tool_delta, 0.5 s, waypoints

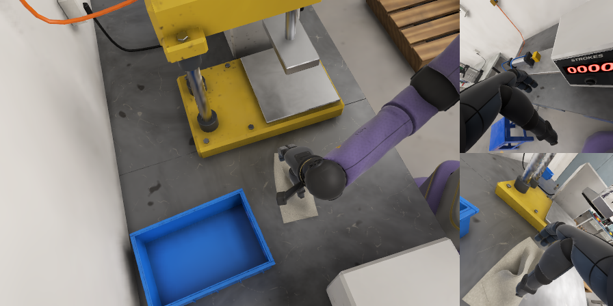R 59 796 346, 0 100 0, -26 0 96, 83, tips 16 -10 104, 26 90 107, 7 90 107. L 460 642 51, 3 100 7, 48 -8 88, 83, tips 17 11 104, 26 -92 107, 7 -92 107. Camera 868, -10 89 45, 99 11 0

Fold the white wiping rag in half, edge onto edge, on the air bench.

R499497498500500518500t500500500i500500500m500500500
